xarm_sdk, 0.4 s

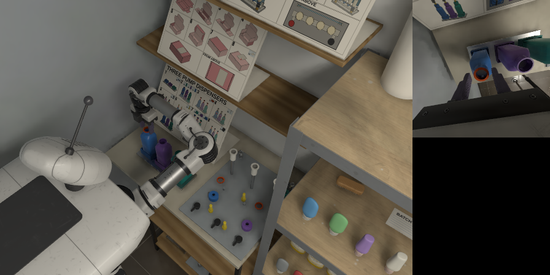R 616 300 186, 0 -1 -100, 1 -100 1, 46. Base. Camera 5 -603 1423, 46 43 -78, 67 -74 -1
arm.set_servo_cartesian([616.4, 300.3, 186.3, 179.7, 0.1, 0.7])
arm.set_gripper_position(355)
base.move(0.0, 0.0, 0.0)

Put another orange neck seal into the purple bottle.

arm.set_servo_cartesian([623.9, 280.5, 212.5, 179.8, -0.3, 1.3])
